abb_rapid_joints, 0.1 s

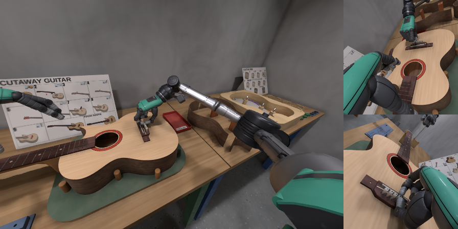R joints 80 45 -63 77 120 -76 -63, 553 -131 985, 0 25 -97, 0 97 25, 0, tips 17 37 107, 19 56 109, 7 45 62, -10 42 56, -22 42 51. L joints 66 51 -28 105 100 -83 -9, 483 154 1102, -6 -27 -96, -53 82 -20, 96, tips 15 12 123, 21 -106 124, 4 -106 125, -13 -107 122, -28 -104 102. Torso joints 231. Base. Camera 145 -42 1303, 74 -41 -54, -45 -89 6
T_ROB_R: MoveAbsJ [80.3,44.5,-62.6,77.1,119.5,-76.4,-63.1], vmax, fine, tool0;
T_ROB_R: g_MoveTo 0.0;
T_ROB_R: Set_thumb [17.0,36.8,106.7];
T_ROB_R: Set_index [18.6,56.5,109.3];
T_ROB_R: Set_middle [6.6,45.0,62.3];
T_ROB_R: Set_ring [-9.8,42.1,55.9];
T_ROB_R: Set_little [-21.8,41.9,51.1];
T_ROB_L: MoveAbsJ [65.9,51.4,-28.1,105.1,100.1,-83.3,-9.2], vmax, fine, tool0;
T_ROB_L: g_MoveTo 96.0;
T_ROB_L: Set_thumb [15.0,12.0,123.1];
T_ROB_L: Set_index [21.1,-105.7,124.2];
T_ROB_L: Set_middle [4.0,-106.2,125.3];
T_ROB_L: Set_ring [-12.5,-106.9,121.5];
T_ROB_L: Set_little [-28.1,-104.4,102.2];
Set_torso [231.0];
Set_base [0.0,0.0,0.0];

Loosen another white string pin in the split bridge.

T_ROB_R: MoveAbsJ [80.3,44.6,-62.6,77.1,119.5,-76.4,-63.1], vmax, fine, tool0;
T_ROB_R: g_MoveTo 6.9;
T_ROB_R: Set_thumb [17.0,31.2,107.2];
T_ROB_R: Set_index [17.6,62.5,108.3];
T_ROB_R: Set_middle [6.6,44.5,65.3];
T_ROB_R: Set_ring [-9.8,41.6,58.4];
T_ROB_R: Set_little [-21.3,40.9,53.1];
